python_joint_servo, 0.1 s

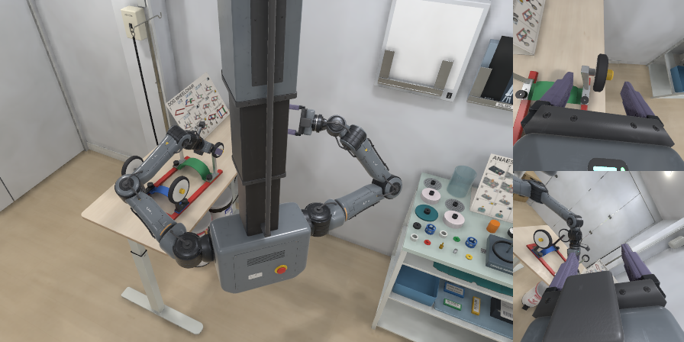R joints 90 81 -21 127 -41 28 68, 330 -193 1421, 50 87 3, 38 -25 89, 82. L joints 106 35 -82 92 -61 5 -77, 622 43 1111, 46 -55 -70, -77 -64 -2, 88. Torso joints 292. Base. Camera -821 249 2228, 72 -21 -66, -29 -96 -1
right.servo_j([1.564, 1.411, -0.362, 2.225, -0.711, 0.484, 1.183])
right.gripper.move(0.082)
left.servo_j([1.850, 0.605, -1.426, 1.603, -1.072, 0.087, -1.345])
left.gripper.move(0.088)
torso.move(0.292)
base.move(0.000, 0.000, 0.000)

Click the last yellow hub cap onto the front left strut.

left.servo_j([1.829, 0.574, -1.439, 1.556, -1.052, 0.080, -1.355])
